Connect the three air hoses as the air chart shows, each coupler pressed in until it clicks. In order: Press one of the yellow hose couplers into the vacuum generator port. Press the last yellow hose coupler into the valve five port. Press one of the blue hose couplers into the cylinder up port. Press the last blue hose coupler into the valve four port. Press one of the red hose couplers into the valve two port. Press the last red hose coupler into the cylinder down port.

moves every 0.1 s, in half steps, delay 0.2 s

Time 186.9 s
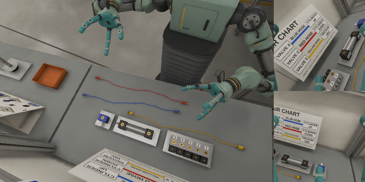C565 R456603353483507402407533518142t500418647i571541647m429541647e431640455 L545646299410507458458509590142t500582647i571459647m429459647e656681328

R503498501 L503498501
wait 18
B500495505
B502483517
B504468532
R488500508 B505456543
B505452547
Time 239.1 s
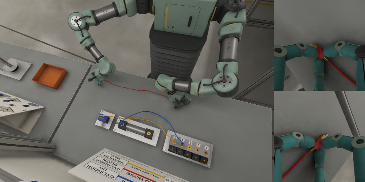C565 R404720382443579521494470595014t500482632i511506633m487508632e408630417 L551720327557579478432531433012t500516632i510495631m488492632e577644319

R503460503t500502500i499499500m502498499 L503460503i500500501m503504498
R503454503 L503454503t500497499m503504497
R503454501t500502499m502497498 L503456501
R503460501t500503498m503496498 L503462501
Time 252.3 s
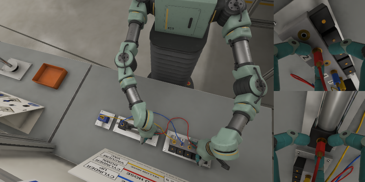C565 R494705279506599487557507582037t500473633i523513633m477513633e471639356 L554704257486599498467493406038t500527633i523487632m476487633e604647317

R489436531497500499500m501500500 L523434512501500502500t500499500i499501500m502502500
R489428544494500496500 L534428520498500507500
R490424560487500494500 L543424534498500513500m502501500
R496426577482500491500 L551424553496500520500
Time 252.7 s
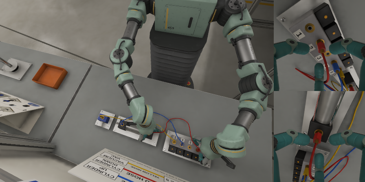C565 R493695283506599486557508582037t500474633i523513633m477513633e462633358 L558695258486599497467493406038t500526633i523487632m476486633e610643317

R499432589475500489500 L555428566496500527500
R503440600470498485500 L559438578494500533500
R506448608465498484500 L561448585494500540500
R508462615464498480500e403546590 L564462593495500542500
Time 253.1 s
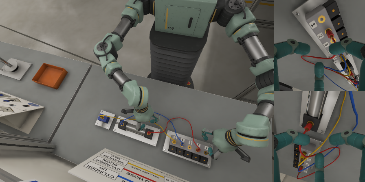C565 R492683295511596475558515580036t500474633i523513633m478513633e442631369 L566682267474596494468486406036t500526632i522487632m477487633e631642322

R511474616464500480500 L563474595495502542500
R508488609465500482500 L561486590494502540500
R507496599469500483500 L553496579495502537500
R506502576475498487500 L541502562497500528500
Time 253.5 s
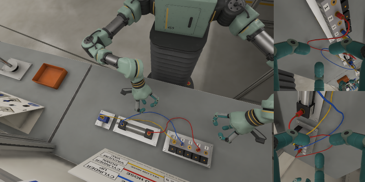C565 R494676313521586454560526576036t500474633i523513633m478513633e426639385 L576676282451587490473475407036t500526632i522487632m477487633e656645338

R505504553482498491500 L529504543498500520500
R501504529 L514502525499500511500
R500502513497500497500
R499500504
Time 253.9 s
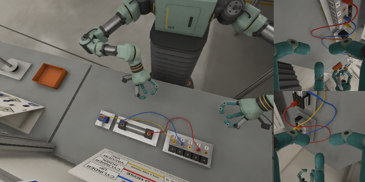C565 R495676326527577442561533572036t500474633i523513633m478513633e420645395 L583676292438578488477468408036t500526632i522487632m477487633e668645350

hold
hold
hold
hold
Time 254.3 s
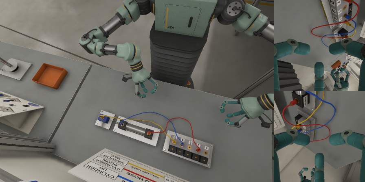C565 R495677326528576442562532572036t500474633i523513633m478513633e420646396 L583676293437577489478468408036t500526632i522487632m477487633e668645350

R497498505
hold
R496498506
hold
hold
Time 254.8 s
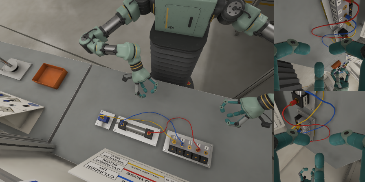C565 R495677326528576442562532572036t500474633i523513633m478513633e420646396 L584676293437577489478468408036t500526632i522487632m477487633e668645350

hold
hold
hold
hold
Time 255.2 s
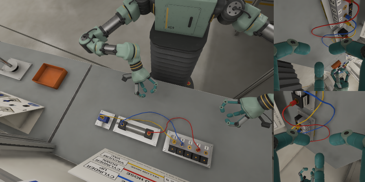C565 R495677327528576442562532572036t500474633i523513633m478513633e419646396 L584676293437577489478468408036t500526632i522487632m477487633e668645350

hold
hold
hold
hold
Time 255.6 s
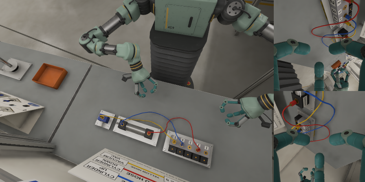C565 R495677327528576442562532572036t500474633i523513633m478513633e419646396 L584676293437577489478468408036t500526632i522487632m477487633e668645350

hold
hold
hold
hold
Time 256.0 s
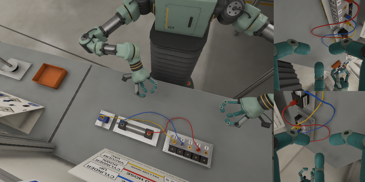C565 R495677327528576442562532572036t500474633i523513633m478513633e419646396 L584676293437577489478468408036t500526632i522487632m477487633e668645350

done
